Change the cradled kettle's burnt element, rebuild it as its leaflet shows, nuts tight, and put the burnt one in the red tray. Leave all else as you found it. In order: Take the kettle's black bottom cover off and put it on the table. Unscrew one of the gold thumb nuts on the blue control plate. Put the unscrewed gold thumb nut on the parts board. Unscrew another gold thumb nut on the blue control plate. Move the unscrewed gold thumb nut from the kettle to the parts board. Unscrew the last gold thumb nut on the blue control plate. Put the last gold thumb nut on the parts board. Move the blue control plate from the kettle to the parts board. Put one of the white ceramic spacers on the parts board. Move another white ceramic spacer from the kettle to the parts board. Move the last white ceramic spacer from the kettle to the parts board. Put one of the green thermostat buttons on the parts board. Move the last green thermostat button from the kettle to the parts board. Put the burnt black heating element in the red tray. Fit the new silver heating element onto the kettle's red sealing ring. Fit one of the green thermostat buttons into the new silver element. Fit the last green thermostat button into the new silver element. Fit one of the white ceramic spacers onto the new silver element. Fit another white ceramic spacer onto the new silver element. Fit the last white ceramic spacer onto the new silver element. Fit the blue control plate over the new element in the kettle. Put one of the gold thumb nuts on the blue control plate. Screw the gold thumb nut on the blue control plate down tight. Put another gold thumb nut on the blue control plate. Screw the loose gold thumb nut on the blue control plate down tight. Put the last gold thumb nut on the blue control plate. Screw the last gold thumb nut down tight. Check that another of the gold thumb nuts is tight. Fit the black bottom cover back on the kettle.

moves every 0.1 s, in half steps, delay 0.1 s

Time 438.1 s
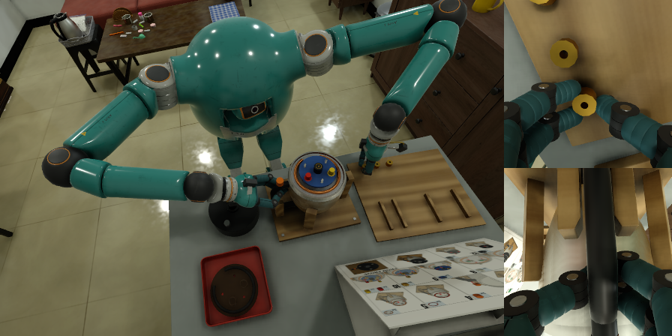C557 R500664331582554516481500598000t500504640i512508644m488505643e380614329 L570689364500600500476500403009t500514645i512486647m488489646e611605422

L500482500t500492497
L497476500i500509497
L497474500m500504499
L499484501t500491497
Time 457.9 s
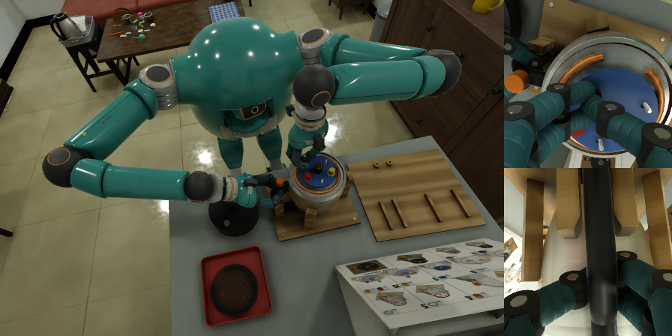C557 R500664331582554516481500598000t500505640i512507644m488504643e380614329 L516637340500600500592500540000t500503645i512497646m488497646e582600365

L497498500t500497499i500503499m500503499
Lt500499499i500501499m500501499
Lt500501500i500500499m500500499
Lt500499499i500501499m500501499
Lt500495498i500505498m500504498
Lt500493497i500506498m500506498
hold
Lt500496498i500504498m500504498
Lt500498499i500503499m500503499
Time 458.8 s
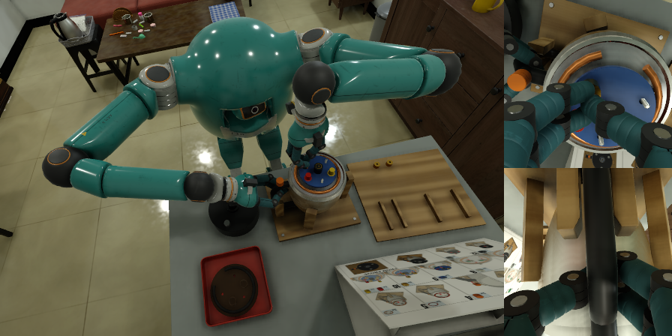C557 R500664331582554516481500598000t500505640i512507644m488504643e380614329 L516636340500600500592500540000t500504645i512496646m488497646e582600365

hold
Lt500496499
Lt500497499
Lt500498499i500502499m500502499
Lt500500499i500501499m500501499
Lt500499499
Lt500496499i500503499m500503499
Lt500493497i500506498m500505498
Lt500494497i500505498
Lt500499499i500502499m500502499
Lt500499499
Lt500497499i500503499m500503499
Lt500495498i500504498m500504498
hold
Lt500497499i500503499m500503499
Li500503499
hold
Lt500498499i500502499m500502499
L497498500500474500500i500501499m500501499
L497496500500426500500
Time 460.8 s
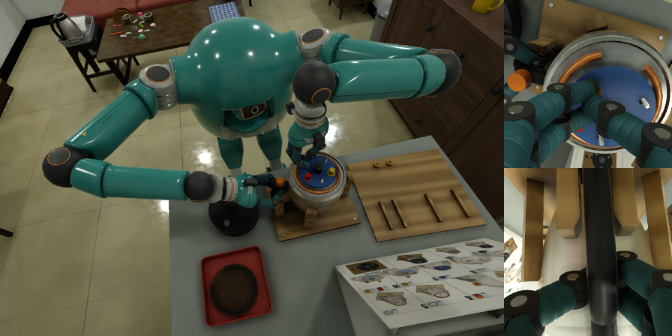C557 R500664331582554516481500598000t500505640i512507644m488504643e380614329 L516636340500600500591500542000t500504645i512497647m488497647e582600365

L499496501499394499500i500502499m500502499e503472514
L499498501499382499500t500496498i500504498m500504498
L497498500499382499500
L497500500500382500500t500496498e501476513
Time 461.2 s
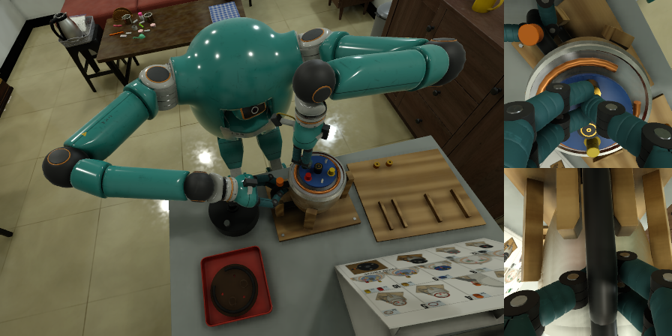C557 R500664331582554516481500598000t500505640i512507644m488504643e380614329 L516636340500600500535500594000t500503645i512496646m488497646e583596368

L497500500500380500500t500495498i500505498m500504498
L499498501500382500500m500505498
L497500500500382500500e498476513
L497500500499380499500t500496498i500504498m500504498
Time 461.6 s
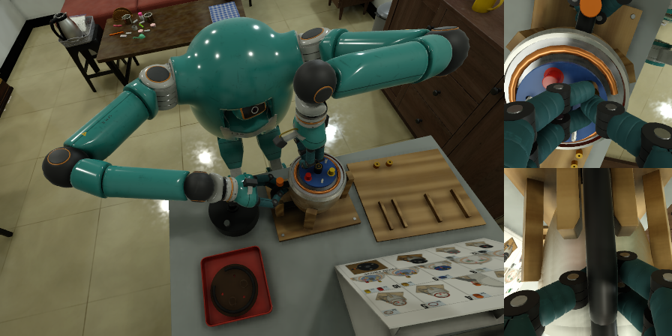C557 R500664331582554516481500598000t500505640i512507644m488504643e380614329 L516636340499600500441499580000t500503645i512497646m488497646e583590371

L497498500500380497500i500503499m500503499
L497498500501382499500e497478511
L497500500500382500500
L497500500499380499500t500497498
